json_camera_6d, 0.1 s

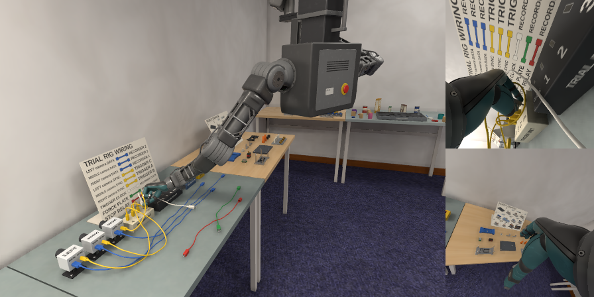R 432 -475 1621, 4 95 31, -60 -22 77, 96, tips 15 -12 123, 21 106 124, 4 106 125, -13 107 122. L -364 266 1272, -42 84 -35, 90 36 -24, 0, tips 1 -46 120, 16 -59 126, 7 -45 62, -10 -43 56. Base. Camera 681, -4 -95 -30
{"right": {"position": [0.432, -0.475, 1.621], "rotation": [-0.800, 0.211, -0.561, -0.599, -0.223, 0.769], "gripper": 0.096, "thumb": [0.015, -0.012, 0.123], "index": [0.021, 0.106, 0.124], "middle": [0.004, 0.106, 0.125], "ring": [-0.013, 0.107, 0.122]}, "left": {"position": [-0.364, 0.266, 1.272], "rotation": [0.075, 0.416, 0.906, 0.903, 0.357, -0.239], "gripper": 0.000, "thumb": [0.001, -0.046, 0.120], "index": [0.016, -0.059, 0.126], "middle": [0.007, -0.045, 0.062], "ring": [-0.010, -0.043, 0.056]}, "base": [0.000, 0.000, 0.000]}

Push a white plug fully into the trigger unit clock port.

{"right": {"position": [0.433, -0.474, 1.620], "rotation": [-0.800, 0.211, -0.561, -0.598, -0.222, 0.770], "gripper": 0.096, "thumb": [0.015, -0.012, 0.123], "index": [0.021, 0.106, 0.124], "middle": [0.004, 0.106, 0.125], "ring": [-0.013, 0.107, 0.122]}, "left": {"position": [-0.364, 0.265, 1.271], "rotation": [0.075, 0.416, 0.906, 0.903, 0.357, -0.239], "gripper": 0.000, "thumb": [0.015, -0.057, 0.116], "index": [0.020, -0.035, 0.115], "middle": [0.007, -0.045, 0.065], "ring": [-0.010, -0.041, 0.060]}, "base": [0.000, 0.000, 0.000]}
